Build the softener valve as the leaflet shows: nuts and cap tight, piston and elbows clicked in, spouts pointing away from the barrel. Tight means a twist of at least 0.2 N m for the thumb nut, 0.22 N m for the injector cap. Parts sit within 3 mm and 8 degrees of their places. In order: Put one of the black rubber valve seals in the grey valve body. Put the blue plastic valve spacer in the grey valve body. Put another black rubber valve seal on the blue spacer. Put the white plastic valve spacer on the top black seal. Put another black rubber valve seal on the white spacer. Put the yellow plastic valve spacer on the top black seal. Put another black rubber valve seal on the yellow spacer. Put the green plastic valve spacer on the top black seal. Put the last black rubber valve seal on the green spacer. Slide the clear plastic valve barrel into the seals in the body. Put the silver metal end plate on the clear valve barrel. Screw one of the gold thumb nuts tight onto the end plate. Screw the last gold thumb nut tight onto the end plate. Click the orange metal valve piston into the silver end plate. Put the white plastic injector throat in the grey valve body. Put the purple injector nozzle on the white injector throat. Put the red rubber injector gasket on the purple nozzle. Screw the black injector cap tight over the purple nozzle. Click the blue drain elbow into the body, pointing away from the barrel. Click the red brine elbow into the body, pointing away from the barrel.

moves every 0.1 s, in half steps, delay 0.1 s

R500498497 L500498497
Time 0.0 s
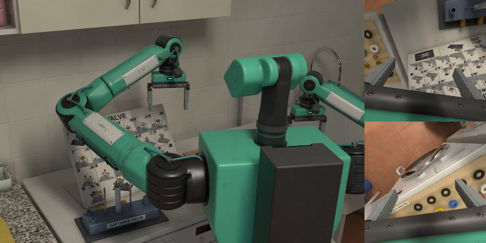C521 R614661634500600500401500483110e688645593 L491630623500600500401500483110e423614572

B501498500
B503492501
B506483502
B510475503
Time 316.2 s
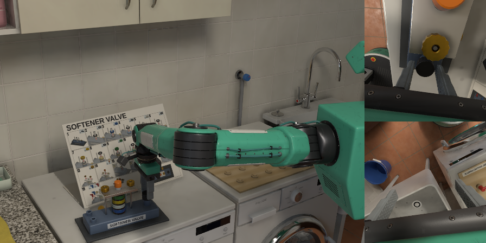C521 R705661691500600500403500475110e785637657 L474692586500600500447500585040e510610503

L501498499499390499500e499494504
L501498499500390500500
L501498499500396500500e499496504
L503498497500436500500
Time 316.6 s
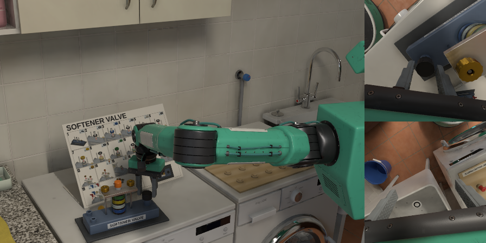C521 R705661691500600500403500475110e785637657 L474692586500600500401500517040e510608504

hold
hold
L501498499500500500481
hold
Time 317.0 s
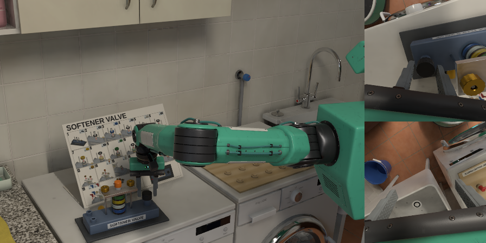C521 R705661691500600500403500475110e785637657 L474692586500600500401500489040e510608504

hold
L503498500
L503498500500508500500
L503498500500546500500
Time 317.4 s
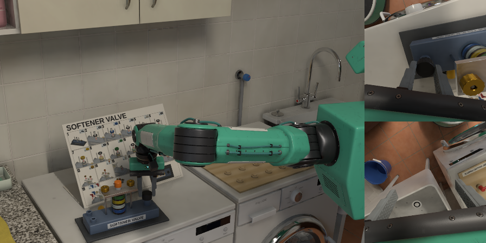C521 R705661691500600500403500475110e785637657 L474692586500600500401500489033e510608504

L503498500500588500500
L503498500501608501500e498512496
L503498500501610501500
L503498500501610501500
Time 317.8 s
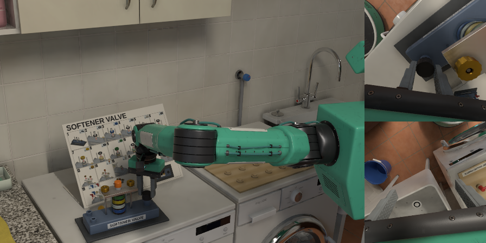C521 R705661691500600500403500475110e785637657 L474692586500600500409500542033e510609504

L503498500501610501500e500510497
L503498500501612501500
L503498500503612503500
L503498500503610503500e501510493
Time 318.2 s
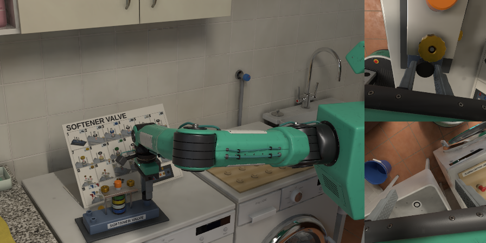C521 R705661691500600500403500475110e785637657 L474692586501600499470501595033e509610503

L503498500503610503500
L503498500503610500500
L503498500503610500500e500508497
L503498500501610501500
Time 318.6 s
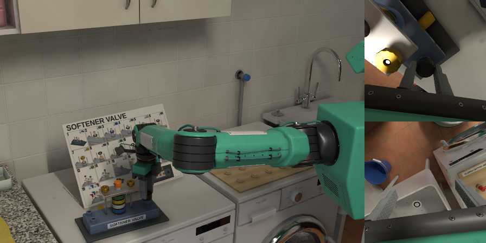C521 R705661691500600500403500475110e785637657 L474692586500600499550501586033e509612503

L504498498501610501500
L504498498501610501500e500510497
L504498498500610500500
L503498500500610500500
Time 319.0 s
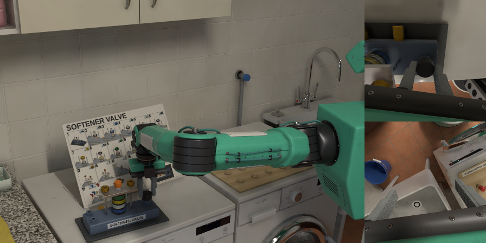C521 R705661691500600500403500475110e785637657 L474692586500600500598500521033e509613502

L503498500501610501500e500508497
L503498500501610501500
L501498499501610501500
L501498499501610501500e500508497
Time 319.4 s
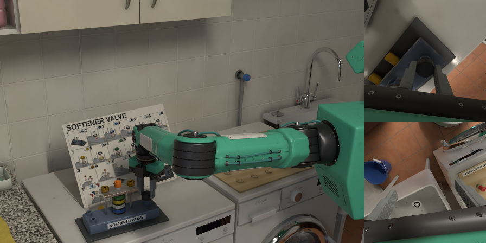C521 R705661691500600500403500475110e785637657 L474693586500600500581500442033e509615502

L503498500501612501500
L503498500503610503500
L503498500503610503500e501508496
L503498500503610503500
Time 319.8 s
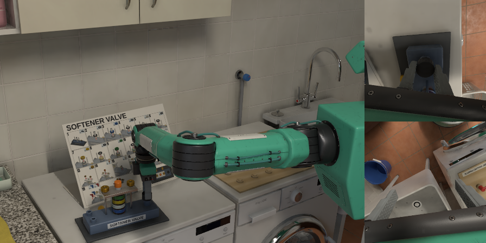C521 R705661691500600500403500475110e785637657 L474693586501600499512499401033e509615502

L503498500501610501500
L503498500501610501500
L503498500501602501500e500508497
L503498500501564501500
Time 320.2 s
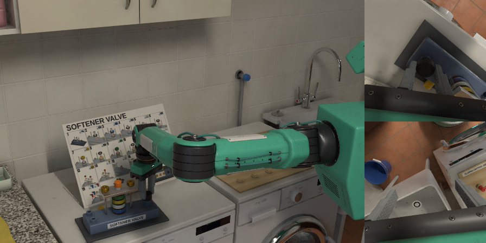C521 R705661691500600500403500475110e785637657 L474693586500600499434499425033e509616502

hold
L503498500501504499500
hold
hold
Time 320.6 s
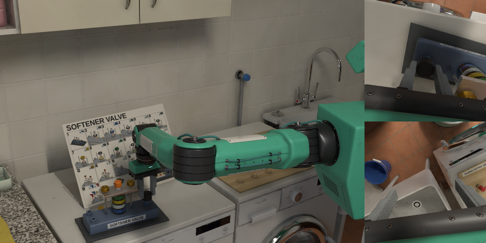C521 R705661691500600500403500475110e785637657 L474693586500600500415500447033e509617501

L503498500500500500514
L503498500500500500507
hold
hold
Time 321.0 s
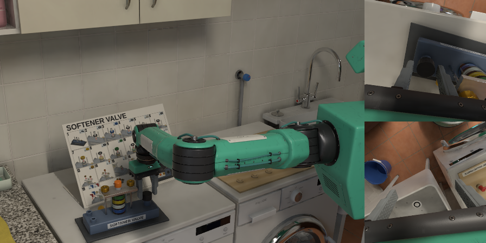C521 R705661691500600500403500475110e785637657 L474693586500600500415499447039e509617501

L501498496501492499500
L501498496501454499500
L501498499500412500500
L503496500500394500500e497498506
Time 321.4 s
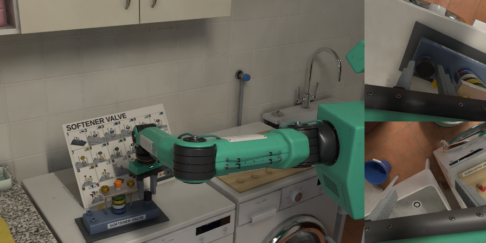C521 R705661691500600500403500475110e785637657 L474693586500600500430500428040e509617501

L501498499500392500500
L501498499501392499500e500500500
L501498499500392497500
L501498499499392499500
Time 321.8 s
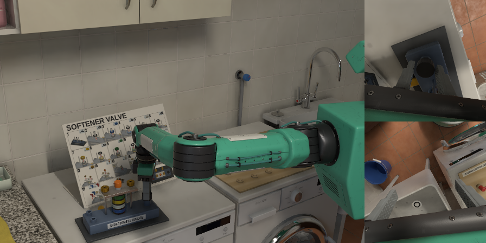C521 R705661691500600500403500475110e785637657 L474693586500600500495500400040e509616501

L501498499500390500500e500498500
L501498499500390500500
L501498499501390499500
L501498499501392499500e499496504
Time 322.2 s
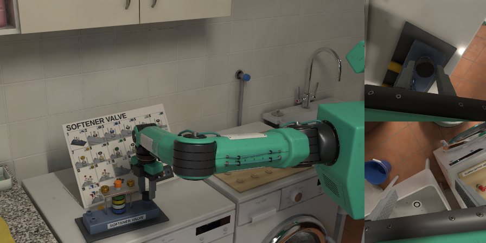C521 R705661691500600500403500475110e785637657 L474693586500600500570500428040e509615502

L501496499500392500500
L501498499499392499500e499498501
L503498497500390497500
L501498499500390500500
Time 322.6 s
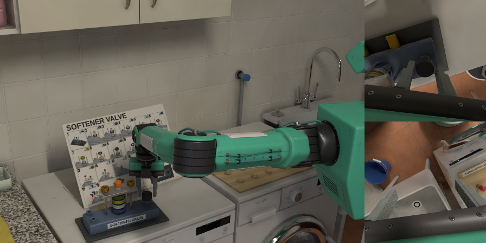C521 R705661691500600500403500475110e785637657 L474693586500600500599500512040e509614502

L501498499500392500500e500498500
L503498500500394500500
L501498499500400500500
L501498499500436500500
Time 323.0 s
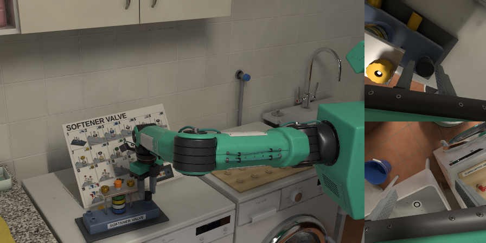C521 R705661691500600500403500475110e785637657 L474693586500600500559500581040e509613502

hold
hold
L501498499500500500481
hold
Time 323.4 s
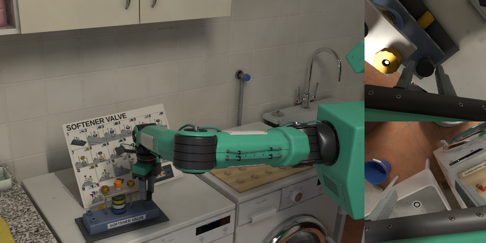C521 R705661691500600500403500475110e785637657 L474693586500600500543500590040e509611503

hold
hold
L503498500500508500500
L503498500500544500500e499510499
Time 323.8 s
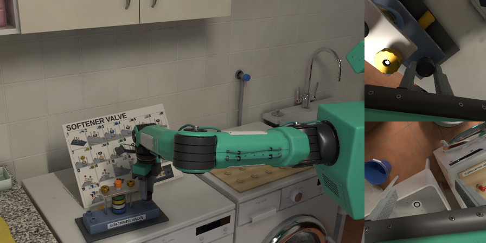C521 R705661691500600500403500475110e785637657 L474693586500600500543500590033e509611503

L503498500500582500500
L503498500500598500500
L503498500501602501500
L503498500501602501500e499510499
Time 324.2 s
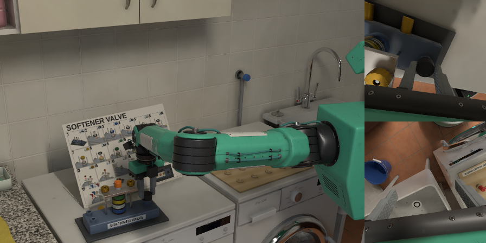C521 R705661691500600500403500475110e785637657 L474693586500600500581500559033e509613502

L503498500501602501500
L503498500501604501500
L503498500501604501500e499508499
L503498500500602503500
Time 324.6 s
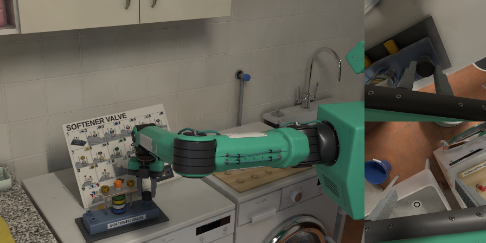C521 R705661691500600500403500475110e785637657 L474693586501600500597499476033e509614502

L503498500500602503500
L503498500501602501500e501506496
L503498500501594501500
L503498500501560501500
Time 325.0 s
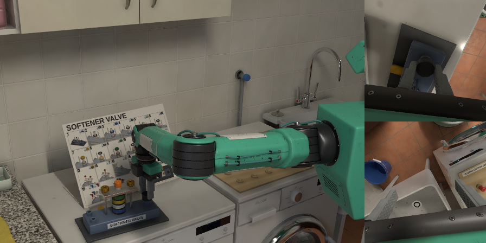C521 R705661691500600500403500475110e785637657 L474693586500600499561499421033e509615502

hold
hold
hold
L503498500501510501500
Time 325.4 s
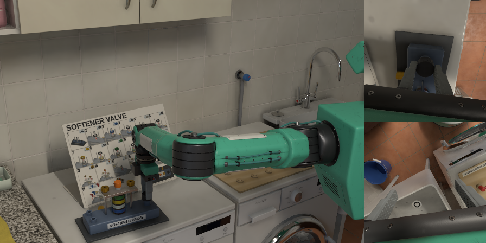C521 R705661691500600500403500475110e785637657 L474693586500600499538499407033e509615502

L503498500501520501500
L503498500503522500500
L503498500503522500500
L503498500501522501500
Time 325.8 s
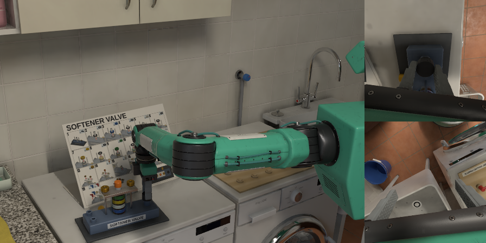C521 R705661691500600500403500475110e785637657 L474693586500600499525499403033e509615502

L503498500501522501500
L504498498501522501500
L504498498503522500500e501508496
L504498498503522500500
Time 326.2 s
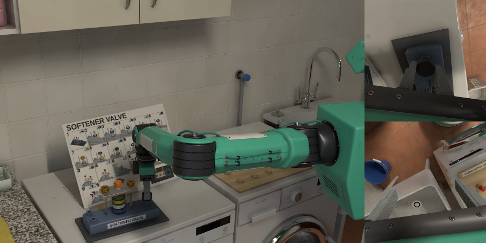C521 R705661691500600500403500475110e785637657 L474693586500600499508499400033e509615502

L503498500503524500500
L503498500501524501500
L503498500501522501500
L503498500503522500500
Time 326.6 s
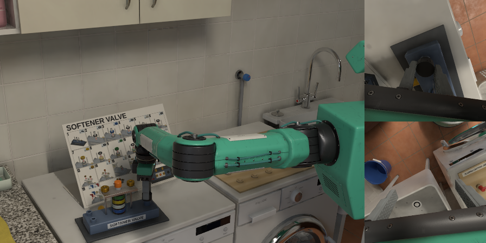C521 R705661691500600500403500475110e785637657 L474693586500600499492499400033e509616502

L504498498501522499500
L504498498501522499500
L504498498503522500500
L504498498501522501500
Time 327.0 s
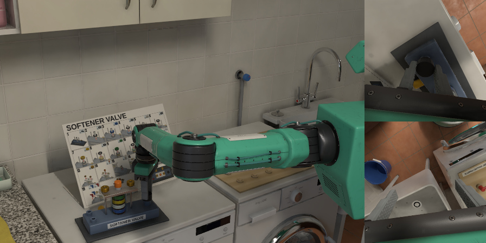C521 R705661691500600500403500475110e785637657 L474693586500600499474499404033e509616502

L504498498500524500500
L503498500501524499500
L503498500501522499500
L504498498500522500500e500508497
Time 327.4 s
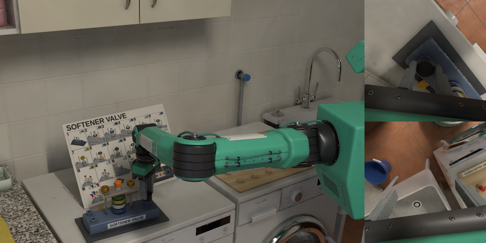C521 R705661691500600500403500475110e785637657 L474693586500600500457500410033e509616502

L504498498500522500500
L504498498500522500500
L504498498500524500500
L504498498500524500500
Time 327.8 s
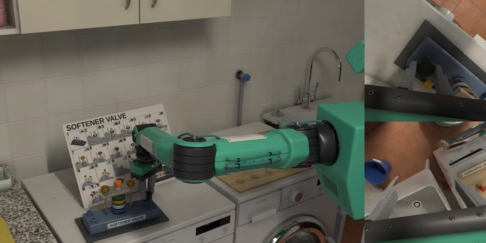C521 R705661691500600500403500475110e785637657 L474693586500600500444500417033e509617501

L504498498500522500500
L504498498500522500500
L504498498500522500500
L504498498500522500500
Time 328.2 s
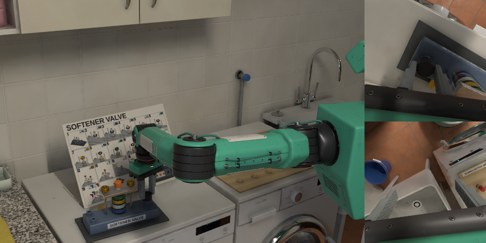C521 R705661691500600500403500475110e785637657 L474693586500600500430500428033e509617501

L504498498500524500500
L504498498500524500500
L504498498500520500500
L504498498500512500500
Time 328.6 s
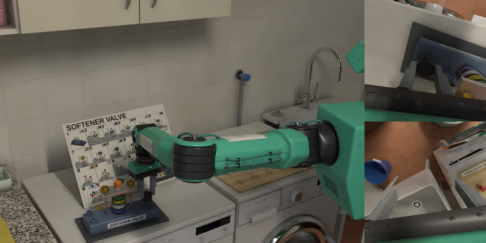C521 R705661691500600500403500475110e785637657 L474693586500600500418500443033e509616501

hold
hold
L504498498500500500515
L504498498500500500507
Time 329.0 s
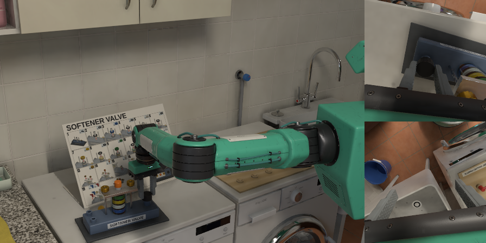C521 R705661691500600500403500475110e785637657 L474693586500600500416500446033e509616501

hold
hold
L500498497500492500500
L500498497500458500500e499504501
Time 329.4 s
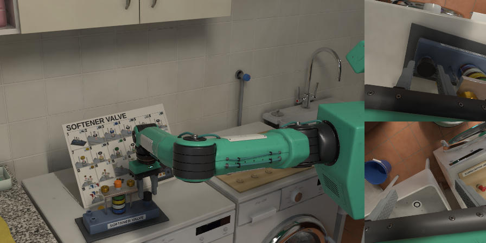C521 R705661691500600500403500475110e785637657 L474693586500600500416500446040e509616501

L501498499500420500500
L501498499500400500500e499500501
L501498499500396500500
L501498499501398499500
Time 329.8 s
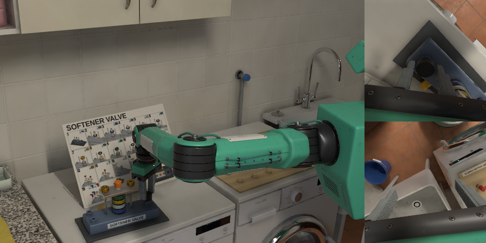C521 R705661691500600500403500475110e785637657 L474693586500600500462500408040e509616501

L501498499501398499500e500502500
L501496499499398499500
L501498499499398499500
L501498499500398500500
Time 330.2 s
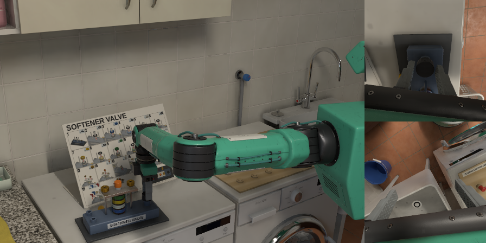C521 R705661691500600500403500475110e785637657 L474693586500600499537499407040e509616502

L501498499500398500500e500498500
L501498499500398500500
L501498499501398499500
L501498499501398499500e500498500
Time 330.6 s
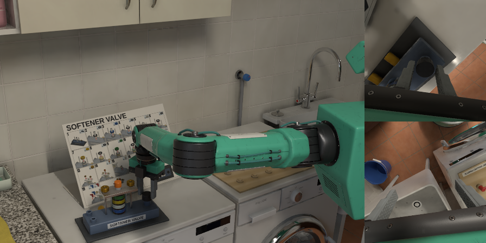C521 R705661691500600500403500475110e785637657 L474693586500600500587500450040e509614502

L503498500500398500500
L503498500500398500500
L501498499499396499500e499498501
L501498499499398499500
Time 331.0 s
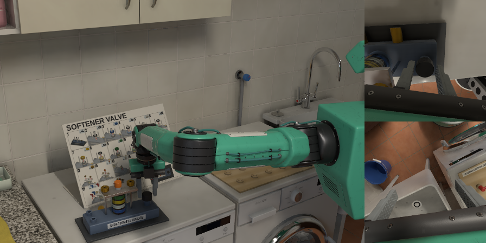C521 R705661691500600500403500475110e785637657 L474693586500600500594500535040e509613502

L501498499500406500500
L501498499500440500500
hold
hold
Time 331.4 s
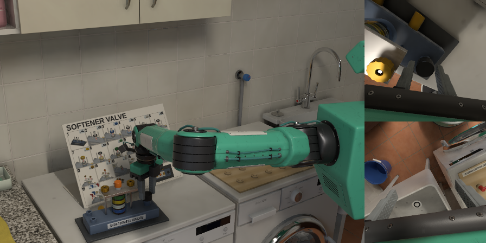C521 R705661691500600500403500475110e785637657 L474693586500600500561500579040e509612503

L501498499501500501481
hold
L503496497500500500500
hold
